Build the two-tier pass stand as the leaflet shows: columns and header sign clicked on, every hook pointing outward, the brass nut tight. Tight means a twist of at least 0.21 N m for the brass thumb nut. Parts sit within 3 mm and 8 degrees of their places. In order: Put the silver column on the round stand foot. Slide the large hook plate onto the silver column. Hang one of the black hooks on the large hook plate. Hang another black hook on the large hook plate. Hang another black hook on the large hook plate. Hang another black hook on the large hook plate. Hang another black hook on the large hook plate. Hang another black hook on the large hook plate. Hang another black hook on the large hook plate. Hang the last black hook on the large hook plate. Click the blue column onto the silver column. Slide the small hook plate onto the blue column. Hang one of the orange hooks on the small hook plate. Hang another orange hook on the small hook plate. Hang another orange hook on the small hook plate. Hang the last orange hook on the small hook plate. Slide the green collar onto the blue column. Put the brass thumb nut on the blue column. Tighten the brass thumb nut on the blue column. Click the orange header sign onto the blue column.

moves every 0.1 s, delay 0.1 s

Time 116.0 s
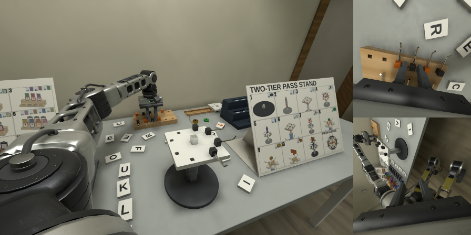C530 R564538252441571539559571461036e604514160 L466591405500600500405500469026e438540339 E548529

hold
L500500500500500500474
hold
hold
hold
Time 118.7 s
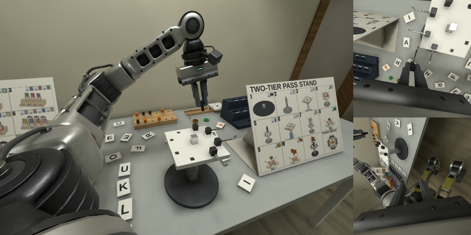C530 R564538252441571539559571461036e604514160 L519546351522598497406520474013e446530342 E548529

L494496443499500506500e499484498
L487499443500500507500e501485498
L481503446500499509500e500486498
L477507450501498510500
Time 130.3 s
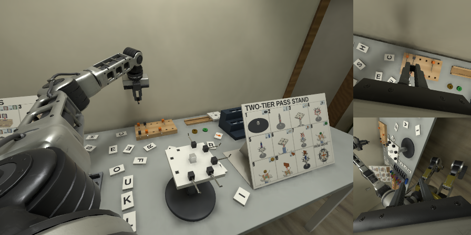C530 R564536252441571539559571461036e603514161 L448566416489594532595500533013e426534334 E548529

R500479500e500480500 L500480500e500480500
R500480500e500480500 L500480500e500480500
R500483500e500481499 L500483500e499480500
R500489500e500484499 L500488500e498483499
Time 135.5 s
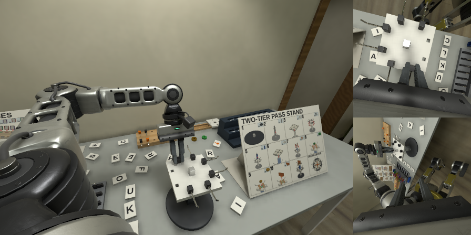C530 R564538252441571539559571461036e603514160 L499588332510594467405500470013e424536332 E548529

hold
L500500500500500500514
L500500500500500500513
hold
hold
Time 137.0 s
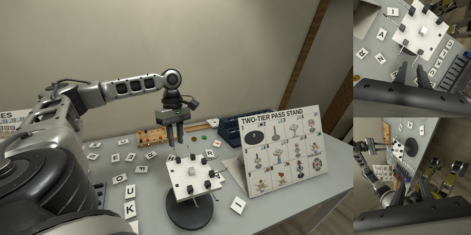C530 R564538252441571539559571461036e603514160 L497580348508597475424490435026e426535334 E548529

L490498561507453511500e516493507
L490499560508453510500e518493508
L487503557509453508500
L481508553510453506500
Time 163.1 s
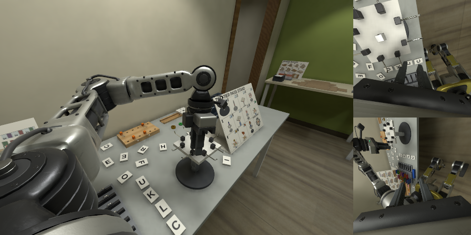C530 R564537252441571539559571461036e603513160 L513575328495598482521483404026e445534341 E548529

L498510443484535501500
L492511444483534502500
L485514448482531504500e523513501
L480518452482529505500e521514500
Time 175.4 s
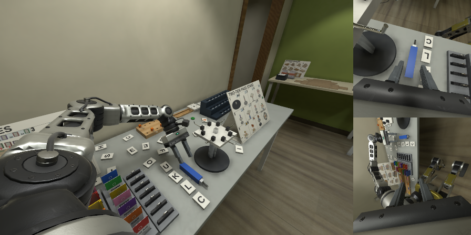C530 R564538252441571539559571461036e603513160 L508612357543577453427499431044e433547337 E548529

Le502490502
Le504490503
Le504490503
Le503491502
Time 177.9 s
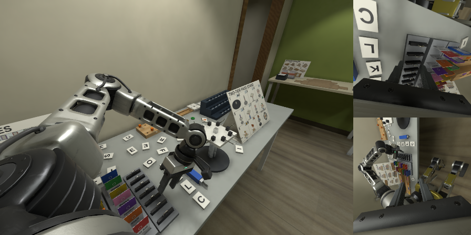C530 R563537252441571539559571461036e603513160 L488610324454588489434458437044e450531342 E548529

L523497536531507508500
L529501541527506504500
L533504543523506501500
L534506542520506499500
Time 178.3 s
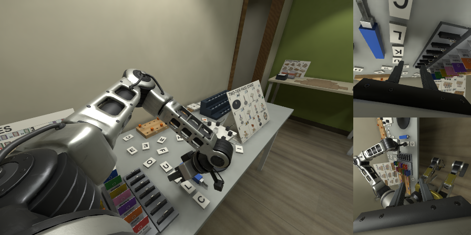C530 R563537252441571539559571461036e603513160 L497609339443575533432479429044e472529343 E548529

L528510534516505498500e527505494
L521513524511503498500
L512514513506502498500
L504512506
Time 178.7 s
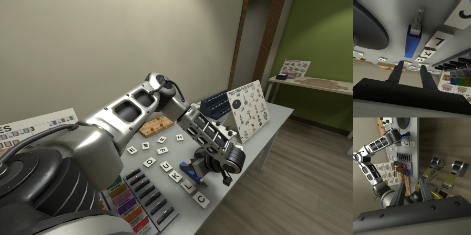C530 R564537252441571539559571461036e603513160 L509613353447565554428498431044e485532340 E548529

hold
L500502500
hold
hold
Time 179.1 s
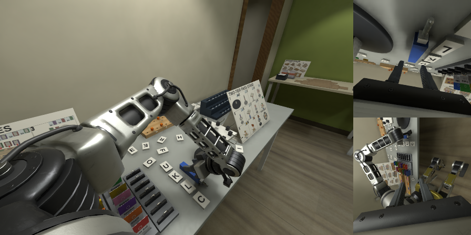C530 R564537252441571539559571461036e603513160 L511616355448565556427500432044e486534340 E548529

hold
L500504500
L500509499
Re500499500 L501516499e503514499
L501520499e501520499
L500518500e501517499
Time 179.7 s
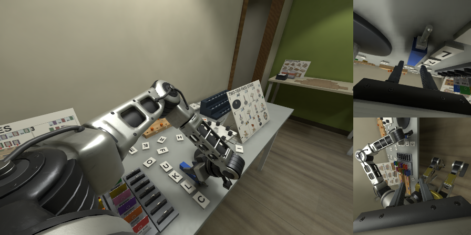C530 R563537252441571539559571461036e603513161 L511620355448565556427500432044e487537340 E548529

L500513500e501510499
hold
hold
hold
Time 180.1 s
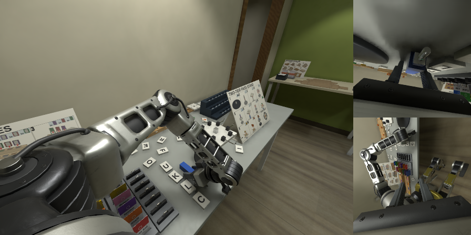C530 R564537252441571539559571461036e603513160 L511626354448565556427500432044e487542339 E548529

L500500500500500500460
L500500500500500500460
L500500500500500500460
L500500500500500500490
L500500500500500500490
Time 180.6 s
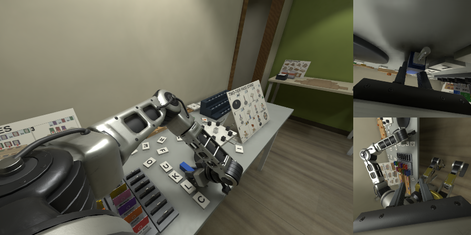C530 R564537252441571539559571461036e603513160 L511626354448565556427500432026e487542339 E548529

L500500500500500500490
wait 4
L500495500
L501488500
L503479498
L505473494
L514471486501499499500
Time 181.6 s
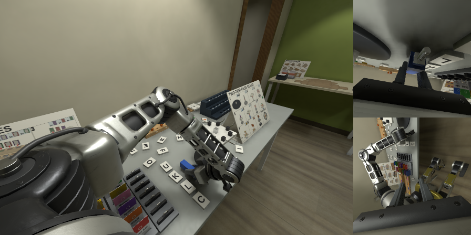C530 R564537252441571539559571461036e603513160 L511621354448565556427500432026e486540340 E548529

L523473478502499497500
L531474472503497492500
L535473470505494486500e518487492
L535468474507491478500e511480494
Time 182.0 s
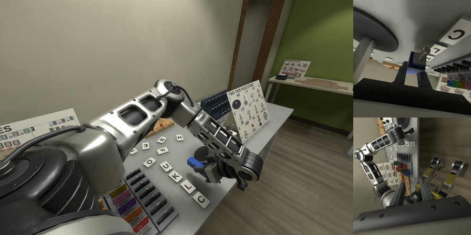C530 R564537252441571539559571461036e603513160 L520609345451566556429506430026e491535338 E548529

L534463480508489471500e504470495
L529458489508486465500e490468500
L523455499506483462500e476473505
L516454511503481461500e462479509
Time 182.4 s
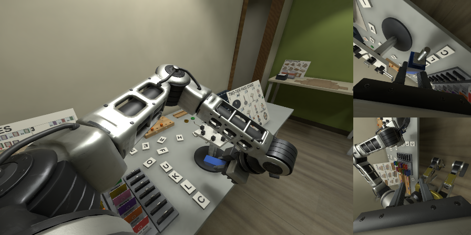C530 R563537252441571539559571461036e603513160 L535593337471576558451540423026e492524336 E548529

L511454520501481461500
L506458529498480461500
L502463536495480461500
L499470542492480461500
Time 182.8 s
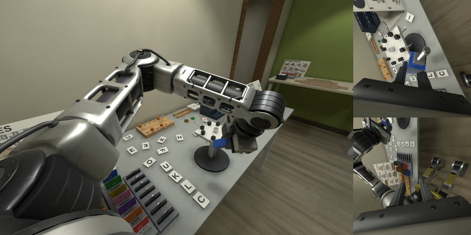C530 R564537252441571539559571461036e603513160 L540574345502583556505556417026e473517340 E548529

L498477546490480462500
L499487548488481465500
L500497546487483469500
L501508538489488477500
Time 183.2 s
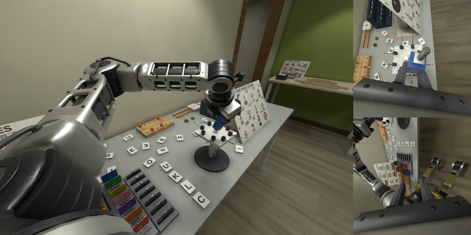C530 R564537252441571539559571461036e603513160 L540564364533581549554526420026e450524341 E548529

L502516528492492484500
L502517515496496492500
L501513505
L500507500500500500500
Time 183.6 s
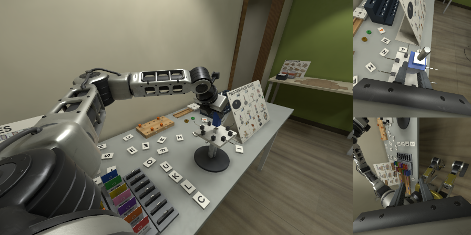C530 R564537252441571539559571461036e603513160 L540569376547576545568500427026e443530341 E548529

hold
hold
hold
hold
hold
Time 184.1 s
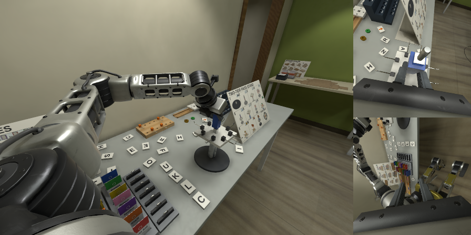C530 R564537252441571539559571461036e603513160 L540570377547576545568500427026e443530341 E548529

hold
L501500499
L501501498500501499500
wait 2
L500501500
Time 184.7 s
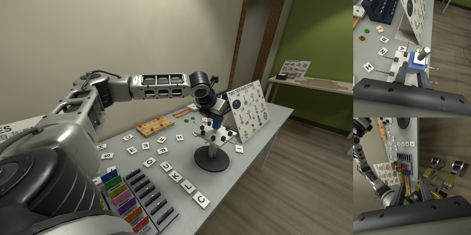C530 R564537252441571539559571461036e603513160 L540571376548576544568500427026e443531341 E548529

L500504500
L500506500
L500506500
L500504500
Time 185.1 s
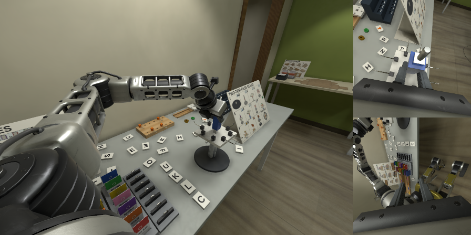C530 R564537252441571539559571461036e603513160 L540572376548576544568500427026e443531341 E548529

hold
hold
hold
L500505500
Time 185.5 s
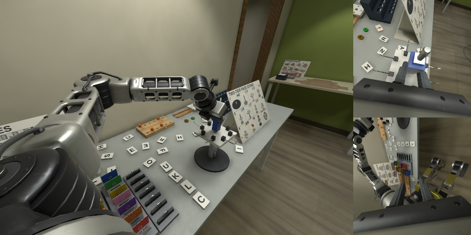C530 R564537252441571539559571461036e603513160 L540573376548576544568500427026e442532341 E548529

L500511500
L500510500
L500505500
L500504499
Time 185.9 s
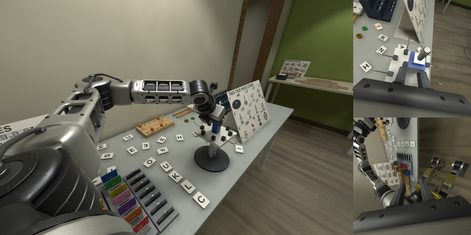C530 R564537252441571539559571461036e603513160 L540577376548576544568500426026e443533341 E548529

L500505500
L500505500
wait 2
L500501500
L500499500
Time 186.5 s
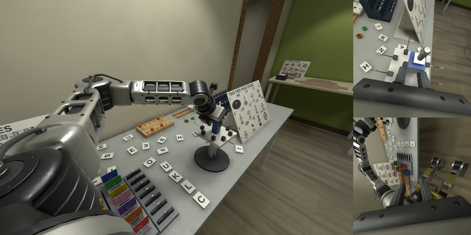C530 R564537252441571539559571461036e603513161 L540577376548575544568500427026e443533341 E548529

hold
L500498499
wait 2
L500498499500500500521
hold
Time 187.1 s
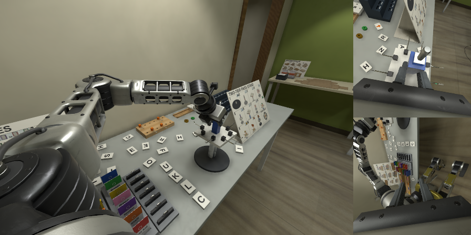C530 R564537252441571539559571461036e603513160 L540577376548576544568500427026e443533341 E548529

hold
hold
L500501501
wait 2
L497496497
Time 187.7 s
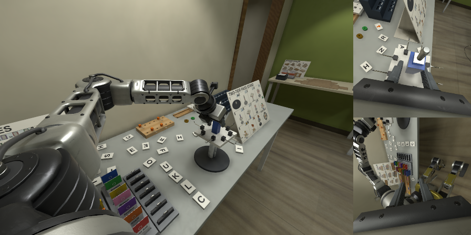C530 R564537252441571539559571461036e603513160 L540577376548576544568500427047e443533341 E548529

L494491495
L489483492
L484478490499499501500
L478475495497500503500
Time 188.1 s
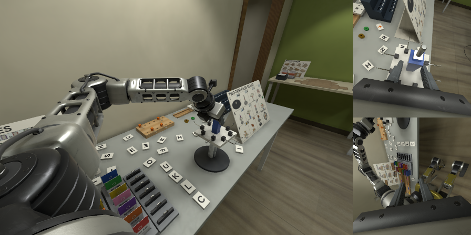C530 R564537252441571539559571461036e603513160 L538573374548576544568500427047e440532340 E548529

L472473503494500506500
L464474513492500509500
L461474520490500511500e496488497
L461476522489500512500
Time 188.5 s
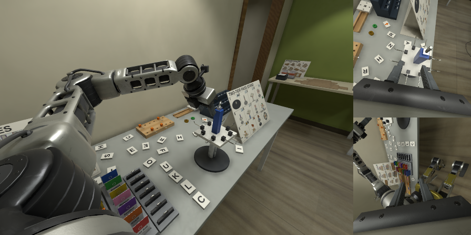C530 R564537252441571539559571461036e603513160 L526561375541583539568500427047e434530338 E548529

L464477520490500511500
L472483516492500509500
L482489511495500506500
L492495505498500503500
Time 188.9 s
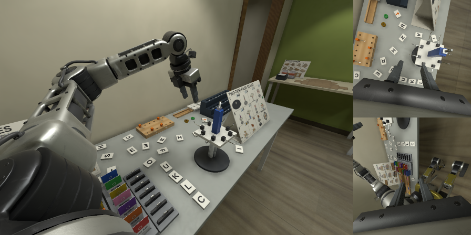C530 R564537252441571539559571461036e603513160 L510552383528593525568499427047e435526337 E548529

L497498502
hold
hold
B501500500
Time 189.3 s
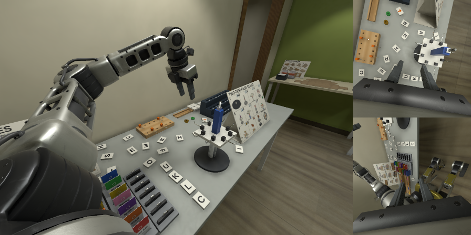C530 R564537252441571539559571461036e603513160 L508550384526594523568500427047e436525338 E548529

B504500500
B509500500
B514500500
B521500500
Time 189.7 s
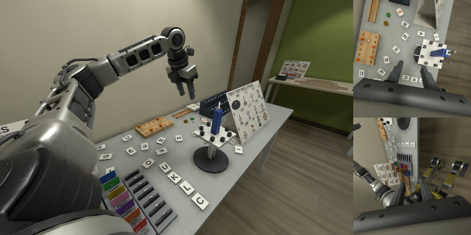C530 R564537252441571539559571461036e603513160 L508550385526594524568500427047e435525337 E548529

B527500500
B533500500
B538500499
B543500499
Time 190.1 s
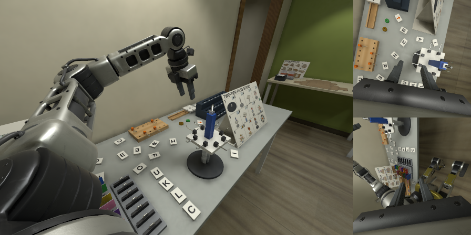C530 R564537252441571539559571461036e602513159 L508550385526594524568500427047e434525336 E548529

B548500500
B552500500
B556500500
B560500499
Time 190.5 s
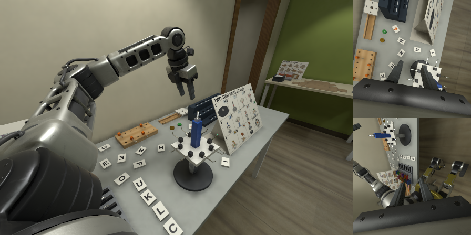C530 R564537252441571539559571461036e601513158 L508551385526594524568500427047e434525336 E548529

B564500499
B567500499
B569500500
B571500500
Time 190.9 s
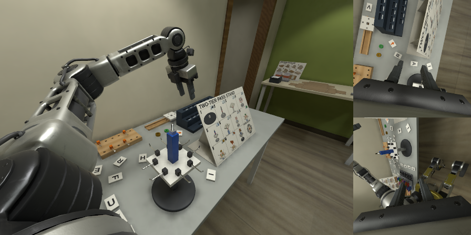C530 R564537252441571539559571461036e600513158 L508551385526594524568500427047e433525335 E548529

B573500500
B574500499
B574500499
B573500499
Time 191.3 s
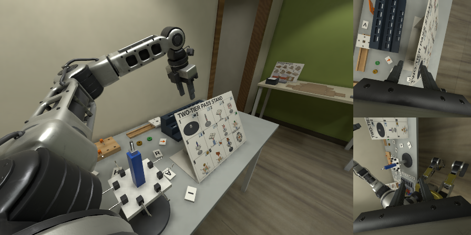C530 R564537252441571539559571461036e600513158 L508551385526594524568500427047e433525335 E548529

B572500500
B572500500
B571500500
B568500499
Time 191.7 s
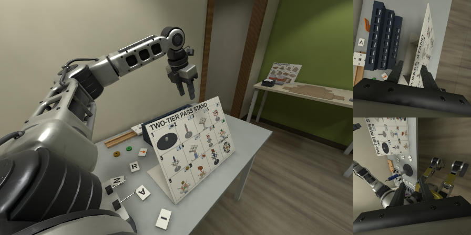C530 R564537252441571539559571461036e600513158 L508551385526594524568500427047e433525335 E548529

B565500499
B562500499
B559500500
B555500500
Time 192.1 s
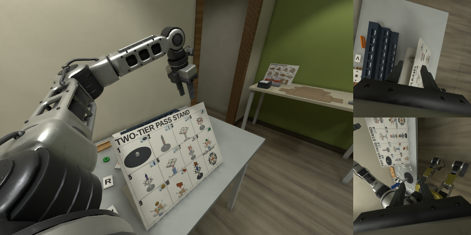C530 R563537252441571539559571461036e601513158 L508551384526594524568500427047e433525335 E548529

B551500500
B546500500
B541500500
B535500499
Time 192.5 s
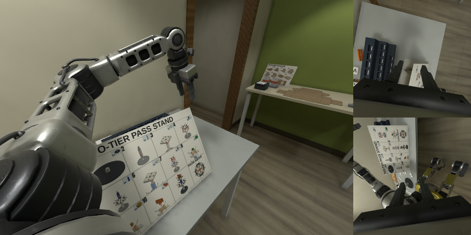C530 R563537252441571539559571461036e601513159 L508551384526594524568500427047e434525336 E548529

B530500499
B524500500
B519500500
B513500500
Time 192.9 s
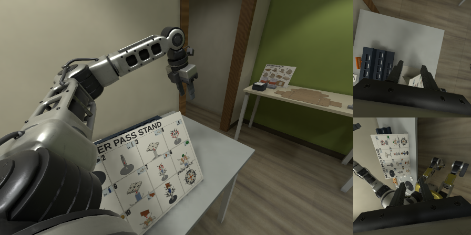C530 R563537252441571539559571461036e602513160 L508551384526594524568500427047e435525337 E548529

hold
hold
hold
hold
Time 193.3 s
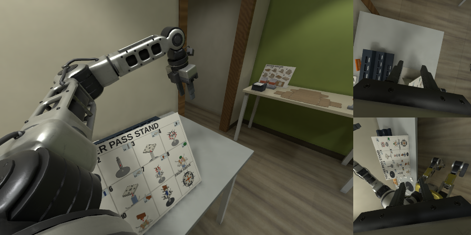C530 R564537252441571539559571461036e603513161 L508550385526594524568500427047e436525338 E548529

hold
L493503503498496500540
L484506507496491500540
L472512512494486499540
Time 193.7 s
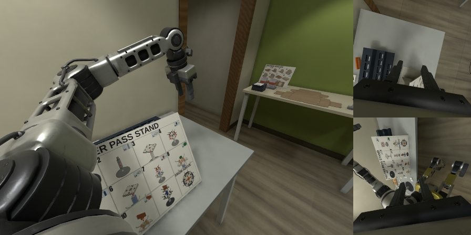C530 R563537252441571539559571461036e603513160 L506551385525594523571498430064e435525338 E548529

L463516516493482499522
L455517516493481499500
L451518515493481499500
L448518513493482500500
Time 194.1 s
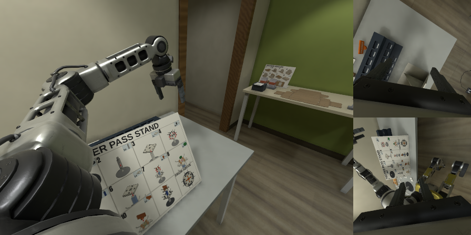C530 R564537252441571539559571461036e603513160 L489558392521596519587491451102e429529335 E548529

L448518511494483500500
L449518509495484500500
L448519509495484501500
L448519508495485501500
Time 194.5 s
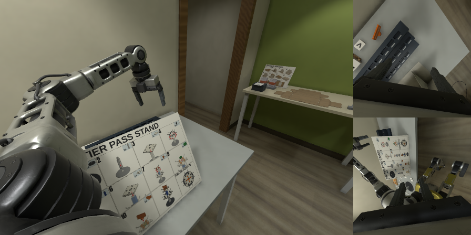C530 R564537252441571539559571461036e603513160 L467566396517597515596487475102e421533330 E548529

L448519506495485501500
L448520505496485501500
L449520504496485501500
L449521503496485501500
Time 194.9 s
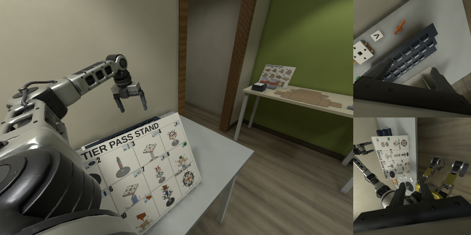C530 R564537252441571539559571461036e603513160 L444575399513599512599487499102e415536326 E548529

L449522502496485501500
L449524500496484502500
L450524499496484502500
L451525497496483502500
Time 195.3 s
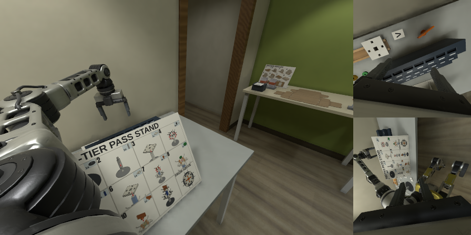C530 R564537252441571539559571461036e603513160 L422585399509599508597490523102e411537323 E548529

L452528494496482502500
L455530491497481503500e498505497
L458532488497481503500e498505497
L464535483497482503500e497507495
